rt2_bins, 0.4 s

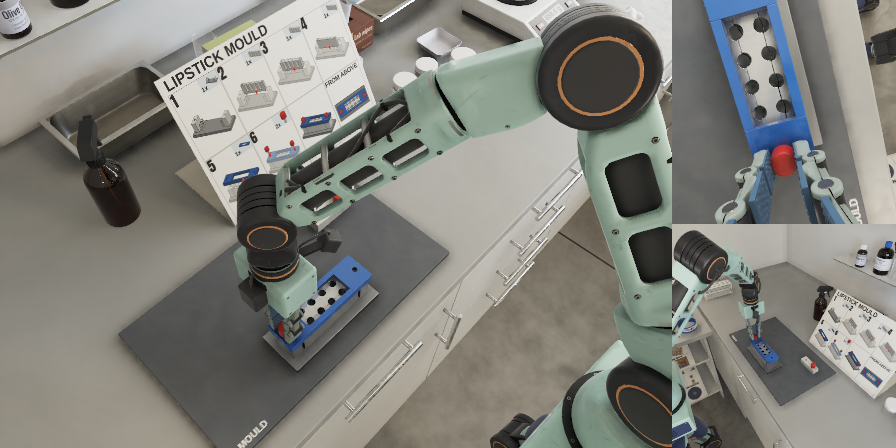R 448 218 1003, 0 0 -100, -100 -7 0, 20. Base. Camera 118 411 1785, 43 -39 -81, -67 -75 0

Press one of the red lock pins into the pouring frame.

0 128 128 131 128 128 128 255 128 128 128
